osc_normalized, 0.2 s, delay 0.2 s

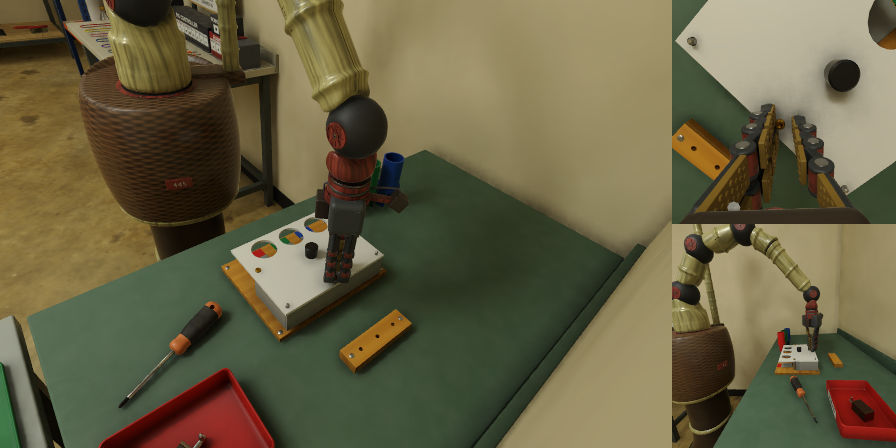R 627 235 84, -1 -1 -100, -91 41 0, 15. Base. Camera 1033 8 581, -68 36 -64, 40 91 9

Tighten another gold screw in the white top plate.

[0.009, 0.008, 0.141, -0.001, -0.001, 0.028, 0.77, 0.000, 0.000, 0.000]
